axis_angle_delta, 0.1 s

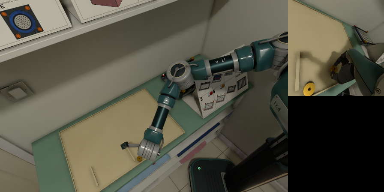R 523 -50 883, 1 0 -100, -6 -100 0, 10, tips 15 29 124, 15 65 125, 7 44 63, -10 41 57, -22 41 51. Base. Camera 479 274 1649, 8 -65 -76, -100 -5 -7

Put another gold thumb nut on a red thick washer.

position: 0.0 0.0 0.9; gripper: 0.0; thumb: 0.1 1.0 -0.2; index: 0.2 -1.0 -0.3; middle: 0.0 0.1 -0.1; ring: -0.1 0.1 -0.1; little: 0.0 0.1 -0.1
base: 0.0 0.0 0.0
